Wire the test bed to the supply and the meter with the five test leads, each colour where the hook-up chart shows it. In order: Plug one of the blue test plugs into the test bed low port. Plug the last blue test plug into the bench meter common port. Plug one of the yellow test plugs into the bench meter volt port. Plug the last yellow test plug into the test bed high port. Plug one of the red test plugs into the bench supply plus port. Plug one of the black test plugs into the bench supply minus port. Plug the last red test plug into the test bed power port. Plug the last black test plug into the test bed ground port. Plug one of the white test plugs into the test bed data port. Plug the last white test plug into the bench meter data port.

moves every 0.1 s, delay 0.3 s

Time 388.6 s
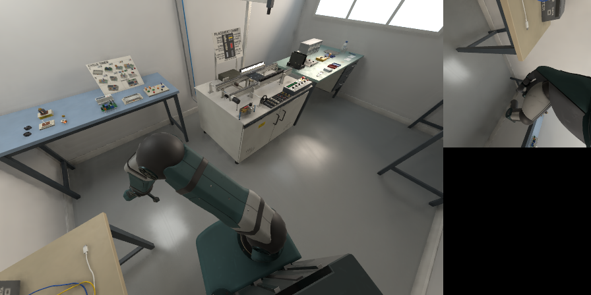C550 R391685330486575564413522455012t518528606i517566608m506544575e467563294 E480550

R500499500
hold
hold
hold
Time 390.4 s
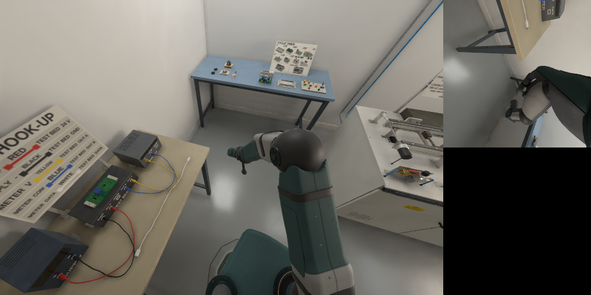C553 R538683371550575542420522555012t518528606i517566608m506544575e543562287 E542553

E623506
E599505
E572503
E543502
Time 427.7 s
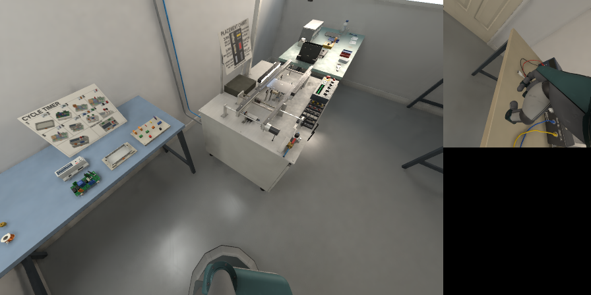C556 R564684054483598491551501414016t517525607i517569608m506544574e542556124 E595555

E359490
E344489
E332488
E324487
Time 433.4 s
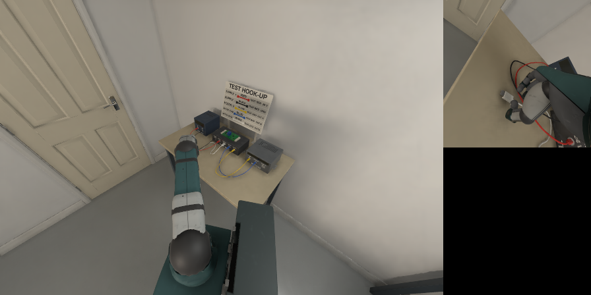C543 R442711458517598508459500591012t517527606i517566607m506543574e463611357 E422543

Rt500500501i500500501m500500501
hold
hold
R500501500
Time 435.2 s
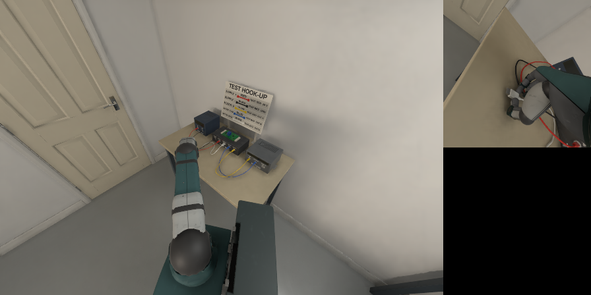C543 R442714458517598508458500591005t518532606i518561608m506543571e462613358 E422543

R500501499499502501500
R499501498498504503500i500495498m500501498
R498501497498506505500
R498501497497509506500
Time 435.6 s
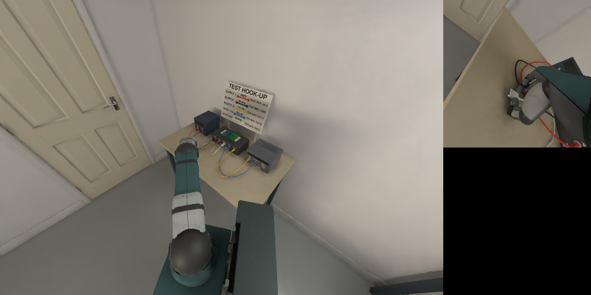C543 R442714458517598508459500591005t518532606i518561608m506544567e462613358 E422543

R497501496497511508500
R497501495497513510500
R497501494497515511500
R496501495498517512500
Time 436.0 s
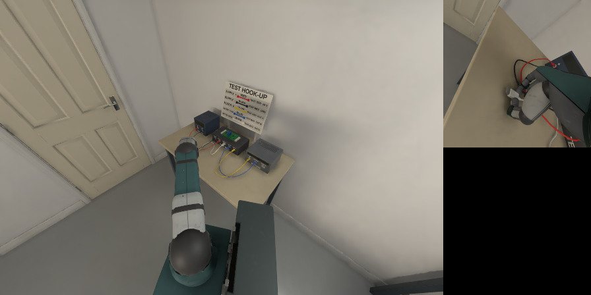C543 R441714457509600503469500595005t518532606i518561608m506545565e462612357 E422543

R496501495499517513500
R496501495499518514500
R496501495500518515500
R496501495502518515500
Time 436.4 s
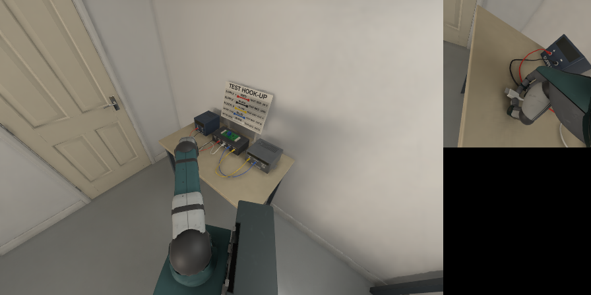C543 R439714455492600499492500600005t518532606i518561608m506545565e462609357 E422543

R497501495503518516500
R497501495504517517500
R498502496505517517500
R499502497507516518500
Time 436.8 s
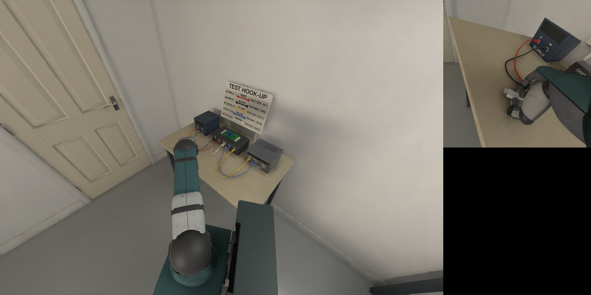C543 R437715453473596505516500599005t518532606i518560608m506545565e462607357 E422543

R500502498508514518500
R500502499509512517500
R500502500508509514500
R500502500506507511500
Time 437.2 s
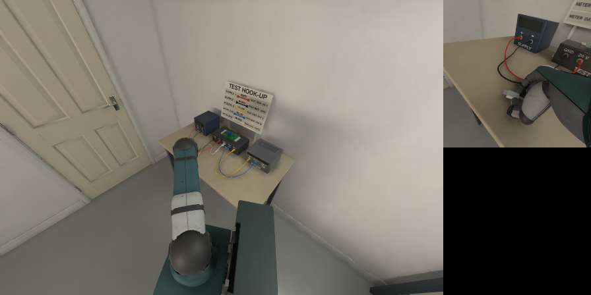C543 R435714452452585522541500591005t518532606i518560608m506545565e462605357 E422543

R500501500504504506500
R500501500
R500501500500500500500
hold
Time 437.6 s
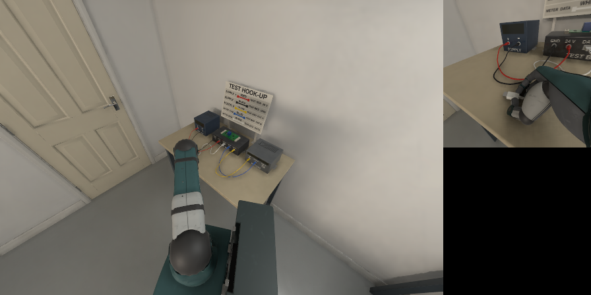C543 R435714452439569540555500584005t518532606i518560607m506545565e462608357 E422543

hold
Rt500502499i500498499
Rt500501500i500499500
Rt500498500i500502500
Rt500495501i500504500
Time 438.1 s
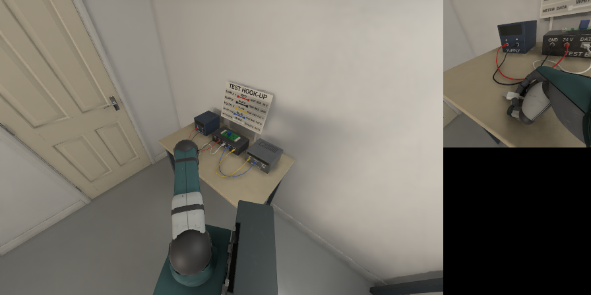C543 R435714452439568540555500584005t518532606i518560607m506545565e462608357 E422543

hold
Ri499503500
Rt499498499
hold
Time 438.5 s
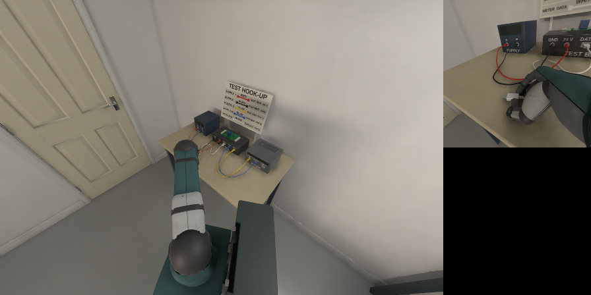C543 R435714452439568540555500584009t518530606i518562607m506545565e462608357 E422543

R499501501501500500500
R499501501501501502500i499501501
R498501501501501502500
R498501502502501502500
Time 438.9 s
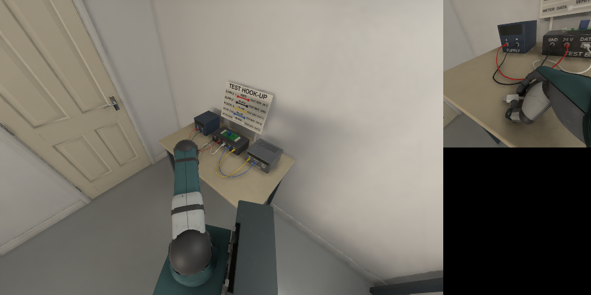C543 R435714452439568541555500584012t518527606i518564607m506545565e462608357 E422543

Ri499501501
hold
R499501500500500501500
hold
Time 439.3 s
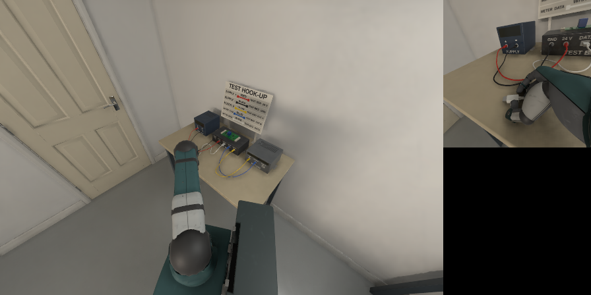C543 R434714453437565543556500583012t517527606i518564607m506545565e462609357 E422543

Rt500501501
hold
hold
hold
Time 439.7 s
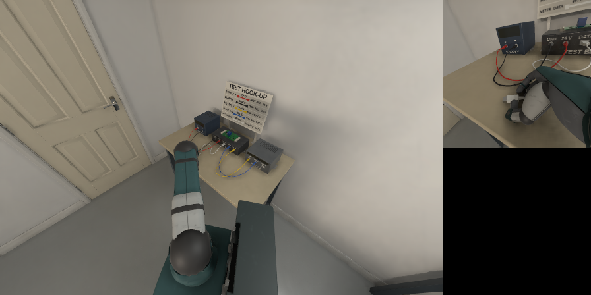C543 R434714453437564543557500582012t517527606i518564608m506545565e462609357 E422543

R497500500499499498500
R496499500498498497500i500501499
R495499500498497496500i500501499
R496499500498497496500
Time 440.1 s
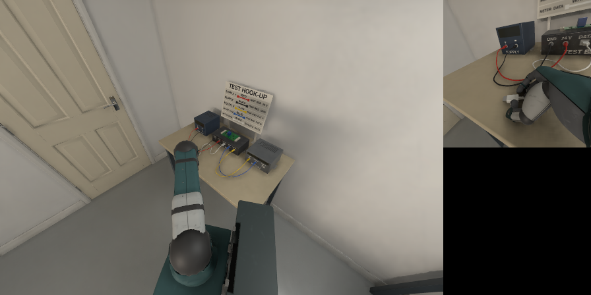C543 R434714453437564543556500583011t517528607i518564608m506545565e462609357 E422543

Ri500499500
R499499500
Ri500500501m500500501
Ri500501500
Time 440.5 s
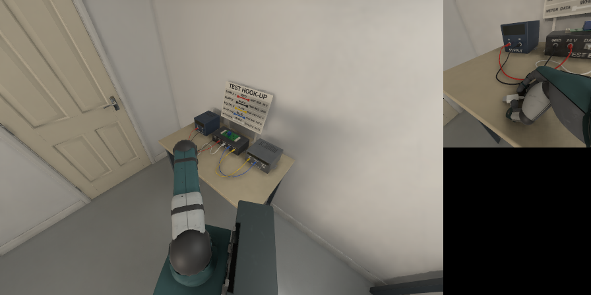C543 R433714453439569539553500585012t517528607i518565607m506545565e461608357 E422543

Rm500500502
hold
hold
hold
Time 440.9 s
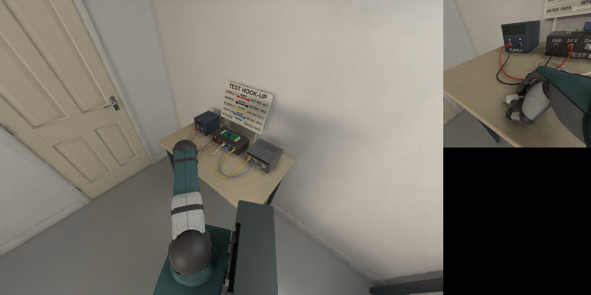C543 R432714453439569539553500585012t517528607i518565607m506544566e461608357 E422543

hold
R500500501
R501501501
R501501501
Rt500505500i500496501m500499507
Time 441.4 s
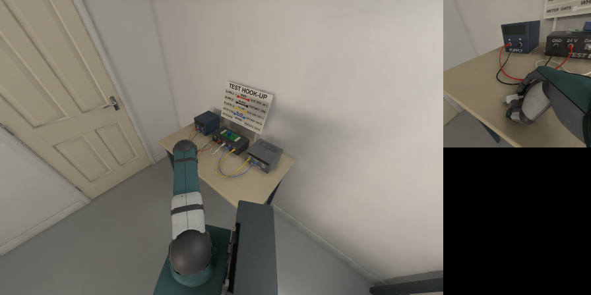C543 R432714453439569539553500585012t517528607i518565607m506545567e461608357 E422543

hold
R499501500i500495501
R499501500t500500499i500498499
Rt501505497i501493496m500501499
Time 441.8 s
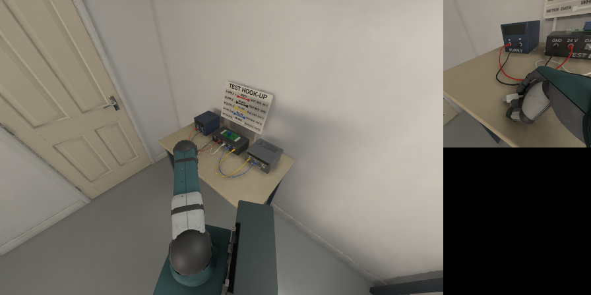C543 R433714453439569539553500585008t517530607i518564608m506543571e462608357 E422543

Rt502511494i503487493m500500497
Rt502515492i503484491m500500497
Rt502514493m500500497
R499501500m500500497
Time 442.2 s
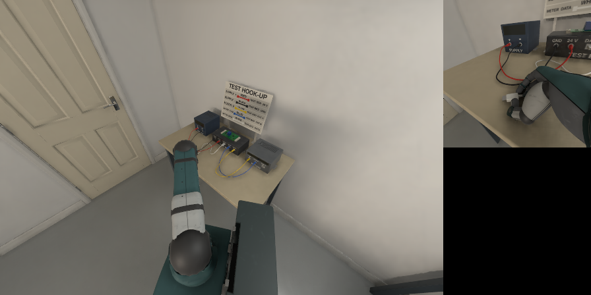C543 R433714453439569539553500585006t517532606i518562608m507543572e462609357 E422543

Rt501511495i502488494m500500497
Rt501508496i502490495m500500497
Ri502491496m500500497
R499501500i502490496
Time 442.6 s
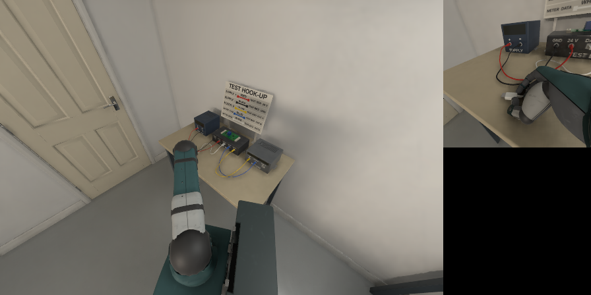C543 R432714453439569539553500585003t518534606i518561608m507543567e461609357 E422543

Rm500501498
hold
Rt500511494i501489494m500501499
Rt501513493i502488493m500501499
R500502500t501515492i503486492
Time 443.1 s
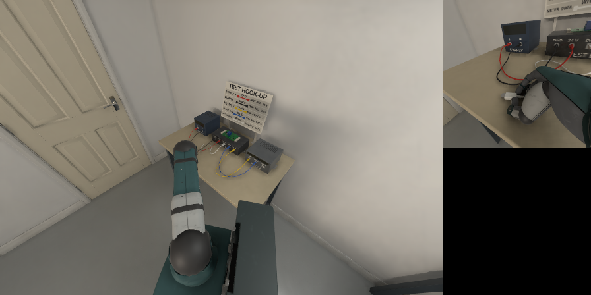C543 R432714453439569539553500585004t519533606i519560608m507543564e461609357 E422543

Rt501516491i503485491
Ri503485492
hold
hold
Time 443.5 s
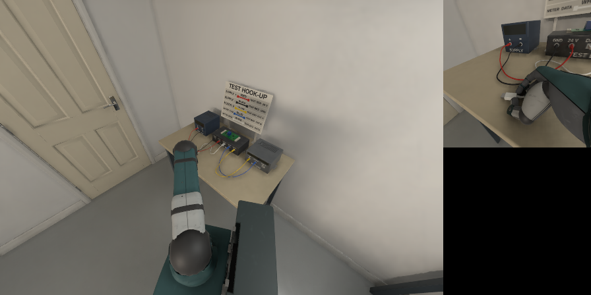C543 R432714453439569539553500585004t518533607i518560607m507545563e461609357 E422543

hold
R500500500
hold
hold
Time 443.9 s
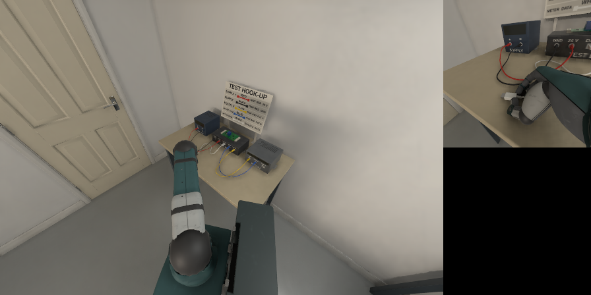C543 R432714453439569539553500585004t518533607i518559608m507545562e461609357 E422543

hold
Rt501511495i502490495
Rt500503499i500497499
Rt500498500i500501500
Rt500496500i500504500
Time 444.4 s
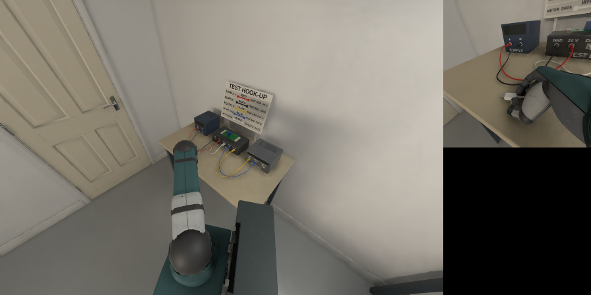C543 R432714453439569539553500585004t518533607i518559608m507545562e461609357 E422543

Rt500494500i499508500m500500501
Rt499493500i499510500m500499506
Rt499492500i499509500
Rt499497500i499507500m500500506
